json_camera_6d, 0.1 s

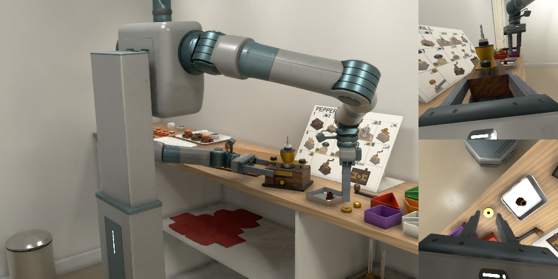R 448 182 1622, 4 97 22, 23 -22 95, 48. L 262 118 1934, 88 16 -46, -48 21 -85, 100. Base. Camera 607, -3 -97 -22
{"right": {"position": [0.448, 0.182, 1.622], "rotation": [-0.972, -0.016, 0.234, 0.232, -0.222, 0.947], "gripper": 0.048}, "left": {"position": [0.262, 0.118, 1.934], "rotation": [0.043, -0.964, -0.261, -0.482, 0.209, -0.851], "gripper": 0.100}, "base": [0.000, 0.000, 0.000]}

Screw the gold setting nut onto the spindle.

{"right": {"position": [0.450, 0.193, 1.624], "rotation": [-0.987, 0.000, 0.159, 0.155, -0.223, 0.962], "gripper": 0.051}, "left": {"position": [0.263, 0.118, 1.935], "rotation": [0.045, -0.965, -0.260, -0.474, 0.208, -0.855], "gripper": 0.090}, "base": [0.000, 0.000, 0.000]}
